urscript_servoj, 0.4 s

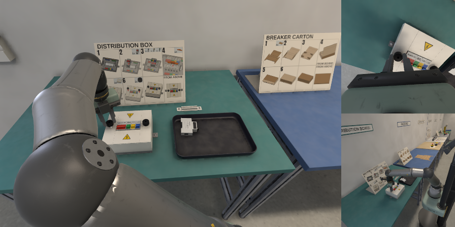R joints -83 40 -69 87 -143 -79 -17, 450 345 103, 0 0 -100, 49 -87 0, 25. Torso joints 382. Base. Camera 14 144 547, 72 -5 -69, -8 -100 0
servoj([-1.4552, 0.6939, -1.1979, 1.5170, -2.4899, -1.3796, -0.2967])
rq_move(198)
set_torso([0.382])
set_base([0.000, 0.000, 0.0000])

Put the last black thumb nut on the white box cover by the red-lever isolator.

servoj([-1.4889, 0.7720, -1.3052, 1.5174, -2.3993, -1.4298, 0.1993])
rq_move(223)
